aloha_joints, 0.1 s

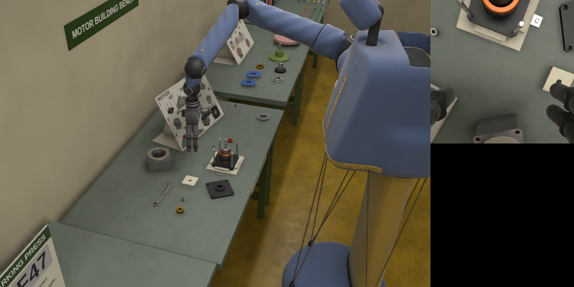R joints 106 23 -117 101 -65 11 72, 759 -50 147, 0 3 -100, -10 99 3, 119, tips 0 -72 177, 15 70 178, -15 70 178. Torso joints 749. Base. Camera 416 1676 1319, 11 -82 -56, -99 -14 0
[1.851, 0.397, -2.045, 1.771, -1.137, 0.188, 1.251, 0.78, 0.000, -0.072, 0.177, 0.015, 0.070, 0.178, -0.015, 0.070, 0.178, 0.749, 0.000, 0.000, 0.000]

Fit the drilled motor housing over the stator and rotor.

[1.839, 0.334, -2.073, 1.616, -1.124, 0.234, 1.091, 0.79, 0.000, -0.072, 0.177, 0.015, 0.071, 0.178, -0.015, 0.071, 0.178, 0.750, 0.000, 0.000, 0.000]
